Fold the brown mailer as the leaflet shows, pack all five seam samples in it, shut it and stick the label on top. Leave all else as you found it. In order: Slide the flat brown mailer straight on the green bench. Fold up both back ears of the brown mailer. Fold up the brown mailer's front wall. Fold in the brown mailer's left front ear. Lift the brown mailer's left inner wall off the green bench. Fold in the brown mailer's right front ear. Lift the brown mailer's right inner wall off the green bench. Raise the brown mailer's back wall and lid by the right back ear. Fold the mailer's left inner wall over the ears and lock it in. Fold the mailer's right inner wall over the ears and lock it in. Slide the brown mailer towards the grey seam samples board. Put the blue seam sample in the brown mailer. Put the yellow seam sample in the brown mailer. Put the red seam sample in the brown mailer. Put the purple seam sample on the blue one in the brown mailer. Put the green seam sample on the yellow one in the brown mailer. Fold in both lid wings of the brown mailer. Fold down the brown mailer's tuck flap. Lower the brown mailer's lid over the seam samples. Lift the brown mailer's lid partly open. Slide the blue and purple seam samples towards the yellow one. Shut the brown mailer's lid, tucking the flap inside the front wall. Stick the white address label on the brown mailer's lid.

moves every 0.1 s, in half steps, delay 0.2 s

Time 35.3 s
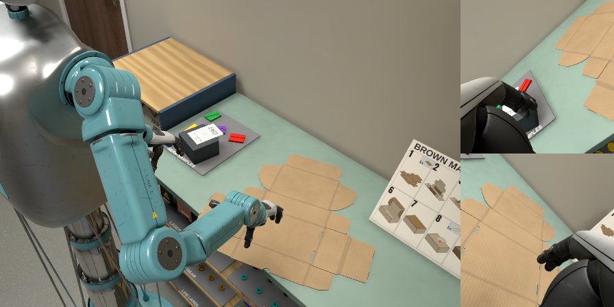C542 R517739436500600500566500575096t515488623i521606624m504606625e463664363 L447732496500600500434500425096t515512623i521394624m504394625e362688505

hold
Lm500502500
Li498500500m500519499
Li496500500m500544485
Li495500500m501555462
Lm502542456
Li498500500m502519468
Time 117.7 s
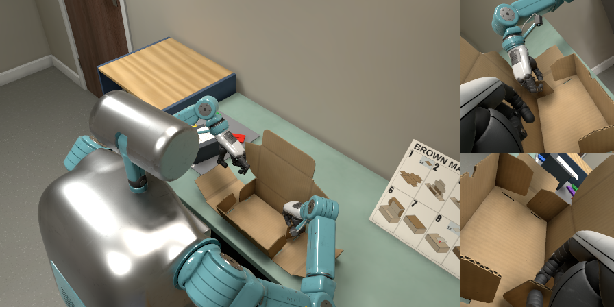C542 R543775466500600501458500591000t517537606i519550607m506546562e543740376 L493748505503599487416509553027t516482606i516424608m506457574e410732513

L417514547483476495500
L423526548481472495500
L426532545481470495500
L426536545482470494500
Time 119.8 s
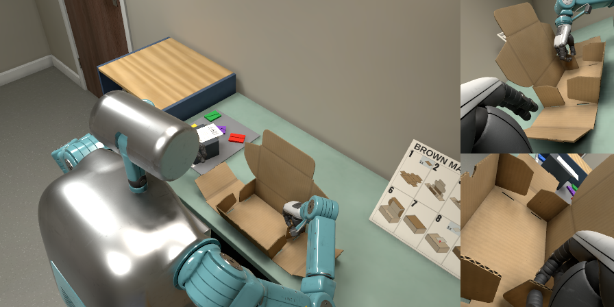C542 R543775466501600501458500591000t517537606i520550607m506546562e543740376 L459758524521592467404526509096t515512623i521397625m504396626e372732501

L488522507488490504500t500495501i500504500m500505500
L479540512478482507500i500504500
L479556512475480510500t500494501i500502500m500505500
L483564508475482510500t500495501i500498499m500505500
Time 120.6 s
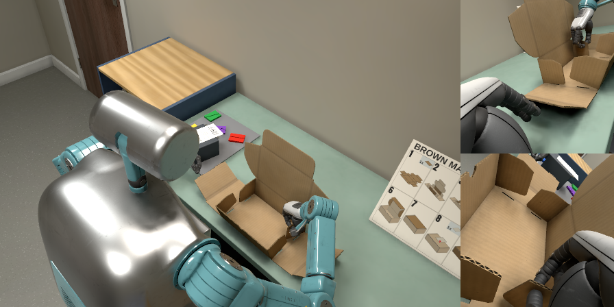C542 R543775466501600501458500591000t517537606i520550607m506546562e543740376 L454777525521582448402517487085t515504624i521405627m504403625e374738497

L540480456506498495500i500497498
L534460458511498489500t500503499
L532452460516498485500
L532450460518496484500t500501500
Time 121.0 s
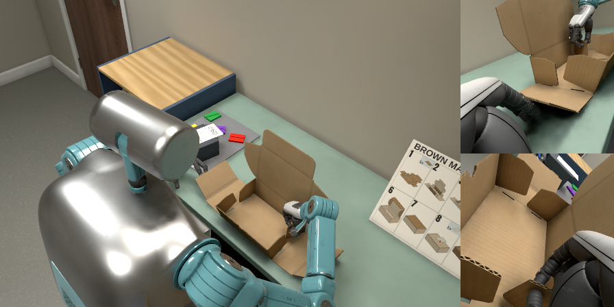C542 R543775466501600501458500591000t517536606i520550607m506546562e543740376 L462775516525583450403521486084t515502624i520404627m504403625e373741493

L534452458519494485500i501496498
L537458456520492487500t500497501i501492498m500501500
L539468449521486488500t500490501i501496499m500503500
L542478444521480491500t500484501i501501500m500505500
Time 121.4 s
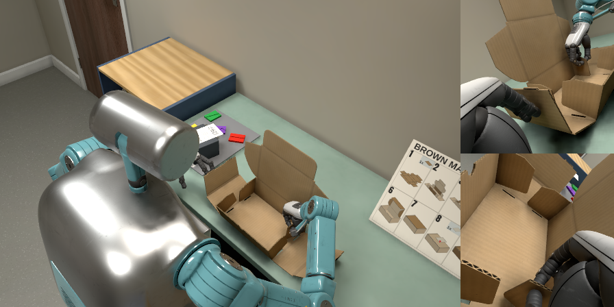C542 R543775466500600501458499591000t518536606i520550607m506545561e543740376 L470765508536586464407533486083t515503624i520406627m504403625e369741489

L544486440521476491500t500486501m500505500e510538441
L544492440521474491500t500508499i501495498m500497500e526554419
L543498441521472491500i501488496e541562397
L544504443521470494500i501487495e553560380
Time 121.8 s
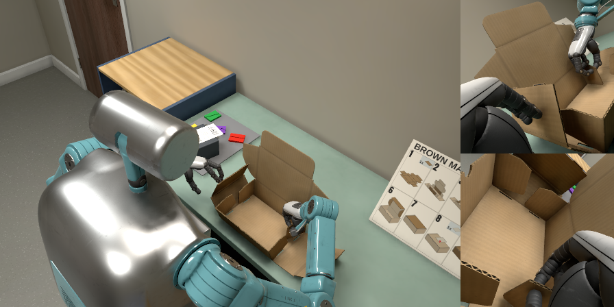C542 R543775466501600501458500591000t518536606i520550607m506546561e543740376 L479761496546588485412542476067t515490626i520410628m504407625e371749476

L542510447520468497500i501488494e561546364
L538514455518470501500i501491494e557528374
L522510473512482503500i501497496e533510426
R500508500 L508504491i501501498e510502477
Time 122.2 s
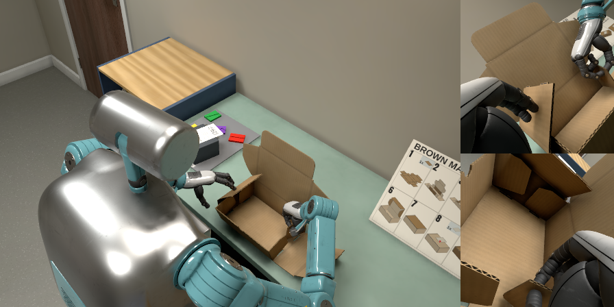C542 R543775465501600501458500591000t518536606i520550607m506546561e543740376 L488763486549587508421549464088t515503624i521396622m504403625e383759449

Li501504500
Li501505502
Li500507503
Li500507504
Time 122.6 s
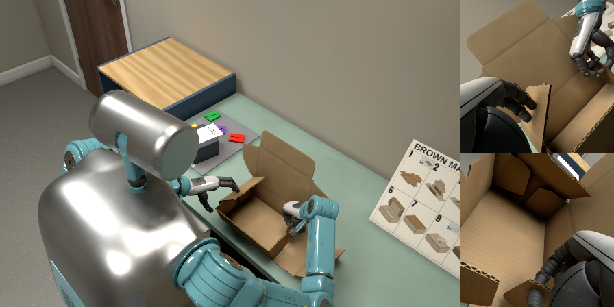C542 R543775466501600501458500591000t518536606i520550607m506546561e543740376 L489763484549587511421549463088t515503624i522396621m504403625e384759446

Li500507503
L503502500500498500500t500496500i500509502m500504500
L508502497504496499500t500495501i499510502m500502500e502500493
L511502494508498497500t500486501i499515502m500505500e498500497
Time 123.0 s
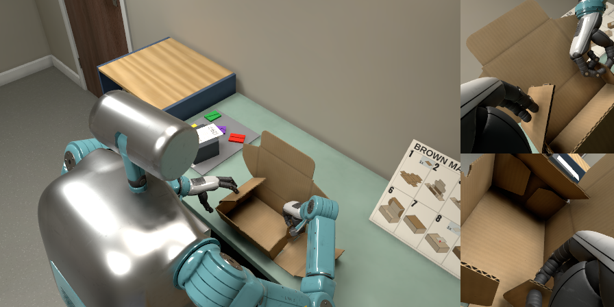C542 R543775466501600501458500591000t518536606i520550607m506546561e543740376 L489763485549586512422550462084t515502624i522402624m504404625e384759446

L512504496508504494500t501477500i499519501m500508500
L513508497508512494500t501483500i500514500m500506500
L512512499508522491500t501490499i500509499m500505500
L508516501508528491500i501507499m500507500
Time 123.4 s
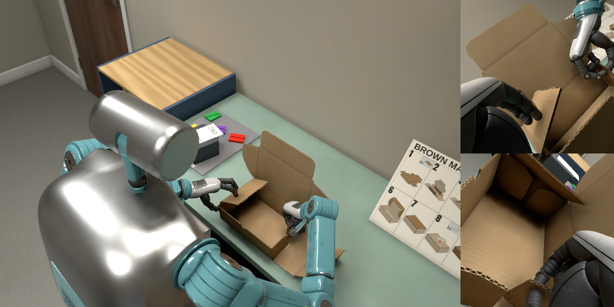C542 R543775466501600501458500591000t518536606i520550607m506546561e543740376 L492763484553584516423555467054t515484625i520418626m504411625e383759448

L507518502505526491500t500499499m500507500
L507520502505524491500i501505500m500506500
L507520505507520492500t499501500
L507518505505518496500i500503500
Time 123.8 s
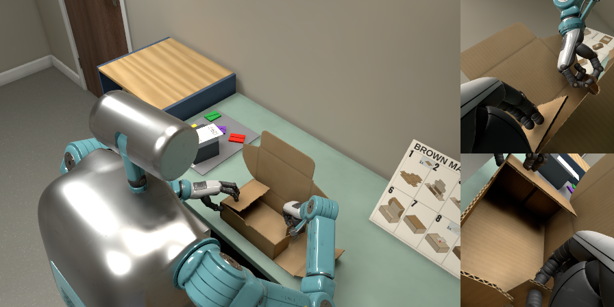C542 R543775466501600501458500591000t518536606i520550607m506546561e543740376 L494766484561579509423562485047t517483624i521422625m504418625e376755464

L505512506502518503500t498501500i500502500
L502508506500516513500t498501500
L502502506498514524500
L502498506499516531500t497502500
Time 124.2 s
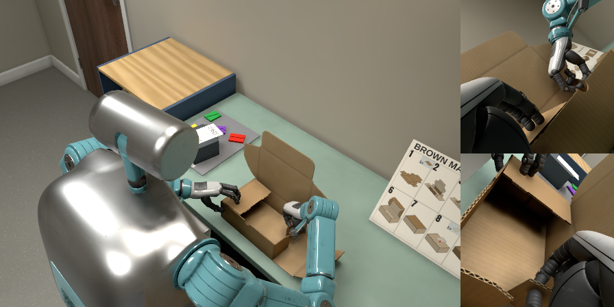C542 R543775465500600501458500591000t518536606i520550607m506546561e543740376 L494768484561579503421561496048t517484624i521422625m504419625e374750478

L502496509500518533500t498501500
L502494509502520532500
Rt504516492i505483484 L501494512504524528500m500501500
L503494513503528523500
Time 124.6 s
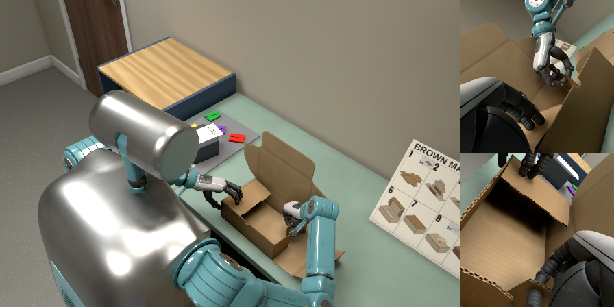C542 R543775465500600501458500591000t518536606i520550607m506546561e543740376 L494767485542591497410542507050t516486625i521424625m504418625e381745492

L503496513502530519500
L504498515501532514500
L504500515502534509500t500503500i500493500m500498501
L507500515502536506500t500509500i500485500m500492501
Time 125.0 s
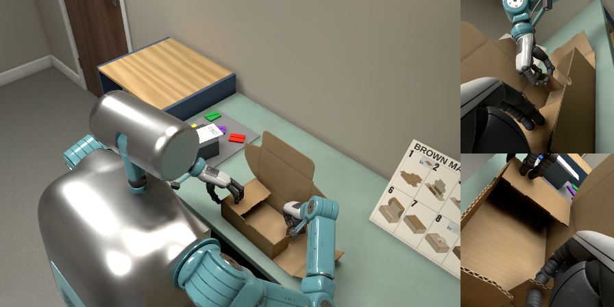C542 R543775465500600501458500591000t518536607i519550607m506545561e543740376 L494766488529595492409530527050t515486624i521424625m504419625e388738505

L506500511501526504500t500512500i500483500m500487501
L504500505500512503500i500490500m500487500
L503502500i500497500m500490500
Li500501500
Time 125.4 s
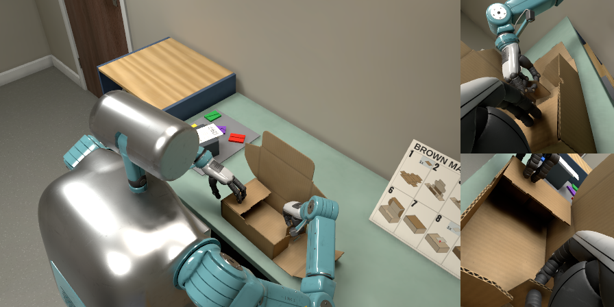C542 R543775466500600501458500591000t518536607i519550607m506545561e543740376 L494765490524596488414527544074t515497625i521407625m504407625e392735509

hold
R500500500500500500500 L500500500m500501500
hold
Lm500503500
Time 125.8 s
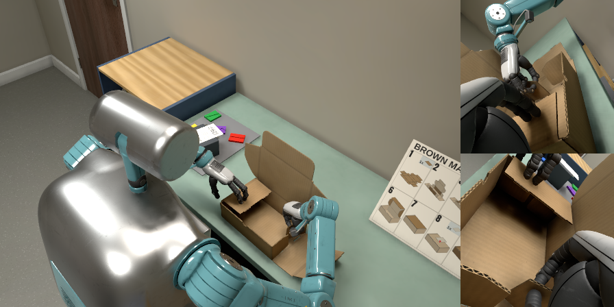C542 R543775465501600501458500591000t518536607i519550607m506545561e543740376 L494766490524596488414527544078t515499624i521408625m504402625e393735509

Lm500504500
Lm500505500
L501502502500504500500m500505500
L502502506500514500500m500505500
L504502512500524500500
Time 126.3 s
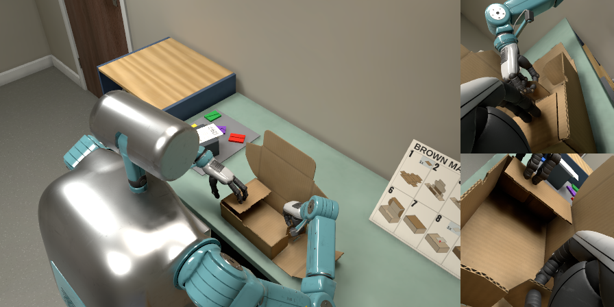C542 R543775465500600501458500591000t518536607i519550607m506545562e543740376 L494765490524596488415527545077t515499624i521408625m504405625e393735509

L510502515500532500500m500504500
L512502516500534500500
L514500517500536500500m500503500
L511500514500528500500
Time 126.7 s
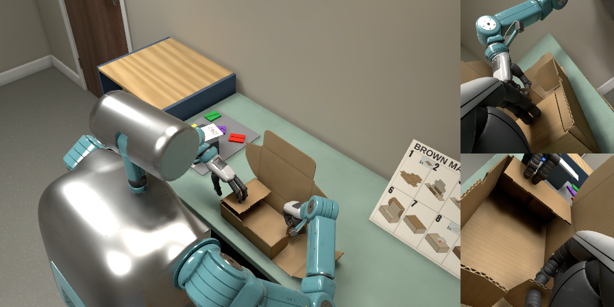C542 R543775466500600501458500591000t518536607i519550607m506545562e543740376 L496766492521596482427528562075t515499624i521408625m504409625e400734511

L506500508500514500500
L501502502
Lm499500501
hold
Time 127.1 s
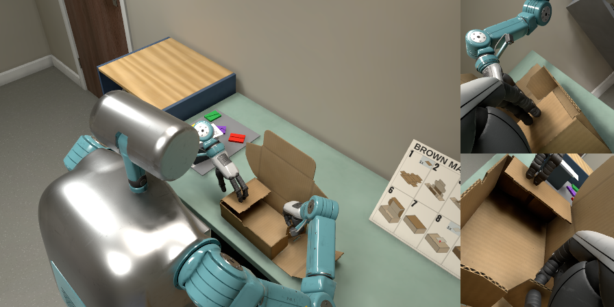C542 R543775466500600501458500591000t518536607i519550607m506545562e543740376 L497765494519596479436528571074t515499624i521408625m504410625e406733512

L502502499498500501500t500495500i500505500m500506500
L504502499497500500500t500490500i500510500m500511500
L506504498495500497500t500488500i500512500m500512500
L506504498496500495500t500489500i500512500m500512500
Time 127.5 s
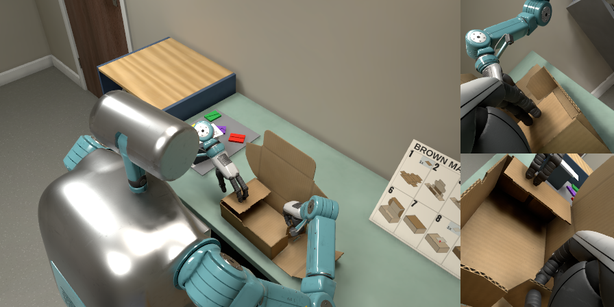C542 R543775466500600501458500591000t518536607i519550607m506545562e543740376 L498765494519596478436529571066t515494625i521413625m504413625e406734511

L506504498496500495500t500490500i500512500m500512500
L506504498495500497500t500490500i500511500m500512500
L506504498495500497500t500491500i500505500m500506500
L504504499496500495500t500502500i500504500m500507499
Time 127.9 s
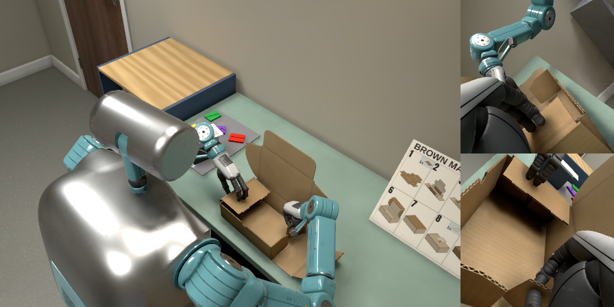C542 R543775465500600501458500591000t518536607i519550607m506545562e543740376 L499766493523594474437534570041t515482625i521427626m504424626e407735510

L506504498496500495500t500496499i500504499m500503499
L508506497495502497500t501483496i500513497m500508498
L506506498t501485497i500509497m500505498
L503508498501500502500t500492499i500506499
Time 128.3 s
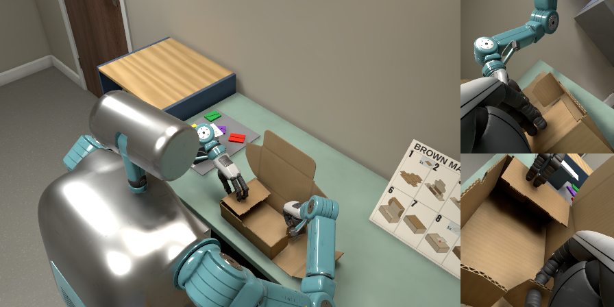C542 R543775466500600501458500591000t518536607i519550607m506545562e543740376 L500766492525592471439539569034t516480624i521432625m504429625e407736509

L505510496509500505500t499497500i500503500m500501500
L505516496514500512500i500502500m500500501
L503524498518500516500
L503528498521500517500
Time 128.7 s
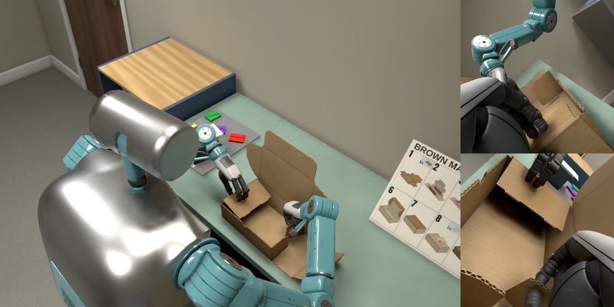C542 R543775465501600501458500591000t519536607i519550607m506545562e543740376 L500767492522594475438533571029t516477624i521435625m504432625e409736510

L503526498521500517500
L502526499518500516500
Rt502517492i505484483 L500524500515500513500
L498522501514500512500
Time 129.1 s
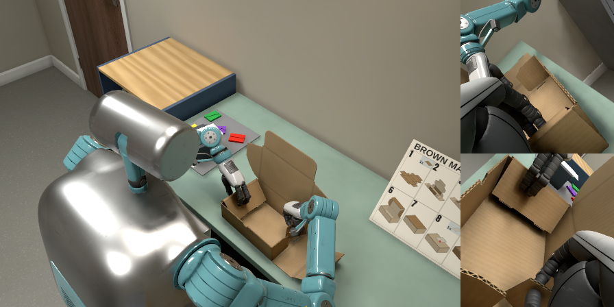C542 R543775465500600501458500591000t519536607i519550607m506545562e543740376 L501772492510599489435515574028t515476624i521434625m504431625e412734511

L498520501511500511500t501495499i500506499m500503499
L498520501510500510500t501494499i500507499
L498520501509500508500t501494499m500503499
L500516500508500507500i499503500m500502500
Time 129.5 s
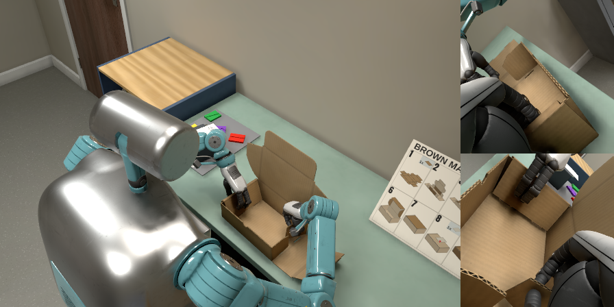C542 R543775465500600501458500591000t518536607i519550607m506545562e543740376 L500776493502600497434503575023t515474624i521437624m504433624e415733511

L500516500508500507500t500498500
L502516499509500508500t500499500i500500501
L502512499508500507500t500501500
L500508500t500501500i500501500
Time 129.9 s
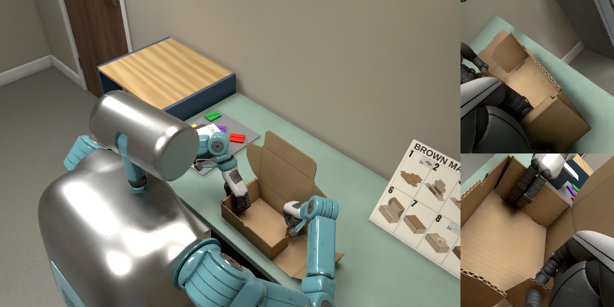C542 R543775465501600500458500591000t518536607i519550607m506545562e543740376 L500779493497600503434495575021t516473624i521437625m504435624e417733511

Lt500501500m500499500
Li500501500m500499501
hold
L500500503499500498500t500494499i500505499m500502500
L498500504496500495500t501482495i499513495m500506497
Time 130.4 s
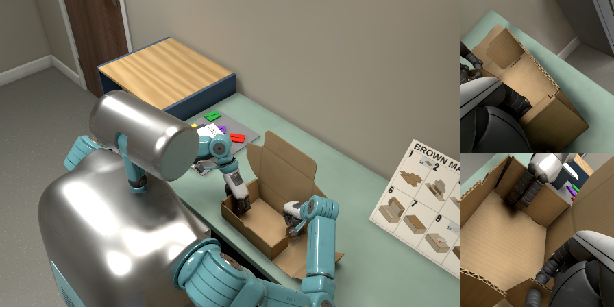C542 R543775465500600500458500591000t518536607i519550607m506545562e543740376 L500780493495600505434493575024t515474624i521436626m504434625e418733511

L497500505493500495500t502481495i499514495m500506498
L497498505492500493500t502481494i499516495m500507498
L497498505491500492500t502482494i500515495
L497496502490500490500t502482494i500515495m500505499
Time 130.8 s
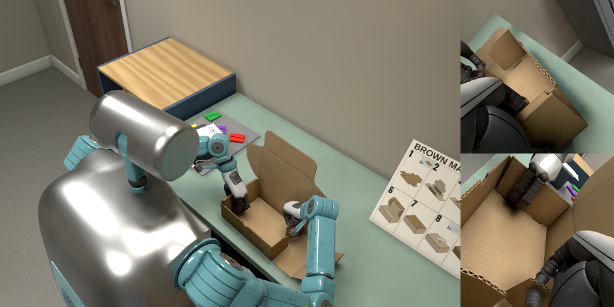C542 R543775466500600501458500591000t518536607i519550607m506545562e543740376 L499780494499600501434499575013t515467623i520440624m504439624e416734511

L497496502489500489500t501484495i500511496m500504499
L498498504490500490500t501483494i499513495m500504499
L498500504492500493500t501481493i499515494m500505498
L498500504495500497500t501480492i499517493m501507498
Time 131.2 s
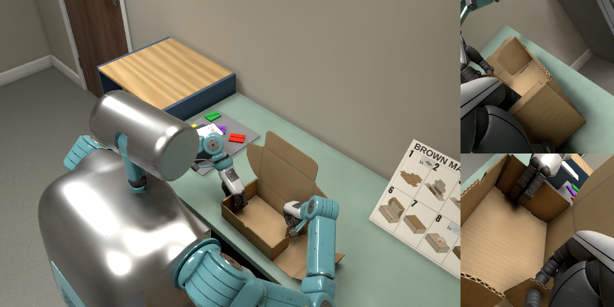C542 R544775465500600501458500591000t519536607i520550607m506545562e543740376 L499780494506600493434509575004t516463622i521444624m504443623e412735510

L498502501t501479491i498518492m501508497
L500504500501500502500t501478491i497519492m501509497
L500504500t502476490i498520491m500509496
Lt504475489i503521491m500509496
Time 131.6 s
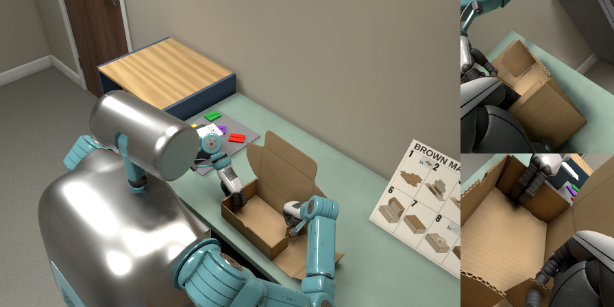C542 R543775465501600500458500591000t519536607i520550607m506545562e543740376 L498780494508599492434511574003t514463622i517445624m505444624e411735510

Lt505473488
hold
Lt504471486i501521489m500510495
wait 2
L497500500
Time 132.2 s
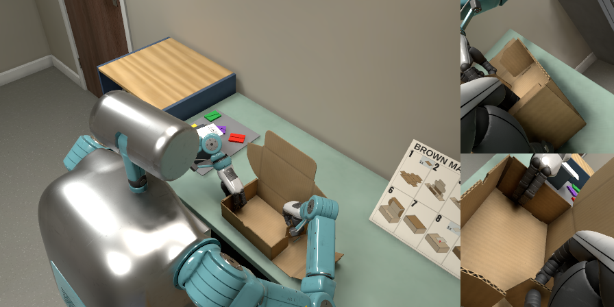C542 R543775465501600500458500591000t519536607i520550607m506545562e543740376 L499780495507599492434511574003t515463623i520445625m503444624e411735510

hold
hold
hold
R503502498500496500500t501510496i503490491
R503502495500492500500t500501499i500499499
